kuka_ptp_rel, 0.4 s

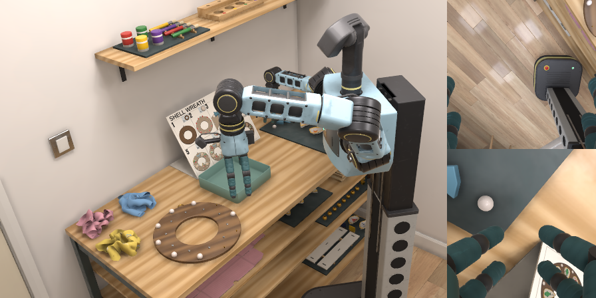R joints -35 51 54 71 62 -84 -127, 216 -708 91, 14 -1 -99, 19 98 1, 29, tips 19 -23 131, 19 23 131, -19 23 131, -19 -23 131. L joints -17 141 28 76 -43 102 -78, 451 356 525, 0 0 -100, 0 -100 0, 112, tips 19 66 131, 19 -66 131, -19 -66 131, -19 66 131. Torso joints 772. Base. Camera 505 1379 1242, -2 -85 -53, -99 9 -10

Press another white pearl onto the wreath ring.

R: PTP_REL {A1 5.28, A2 3.35, A3 -4.62, A4 -12.86, A5 1.12, A6 4.24, A7 -7.32}
R: GRIP(28.7)
L: PTP_REL {A1 0.10, A2 -0.11, A3 -0.04, A4 0.09, A5 -0.04, A6 0.00, A7 -0.01}
